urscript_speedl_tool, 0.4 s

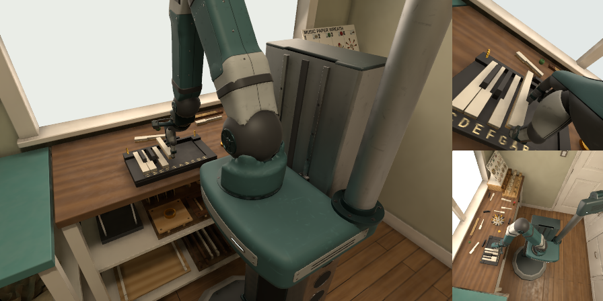R -193 494 784, -12 99 -7, -37 2 93, 31, tips 15 15 125, 15 77 125, 7 45 63. Base. Camera 574, 0 54 84, 100 0 0

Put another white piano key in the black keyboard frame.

speedl(in_tool([-0.003, 0.002, 0.030, 0.00, 0.00, 0.00]), a=5)
rq_move(213)
set_thumb([0.000, 0.000, 0.000])
set_index([0.000, 0.000, 0.000])
set_middle([0.000, 0.000, 0.000])
set_base([0.000, 0.000, 0.000])
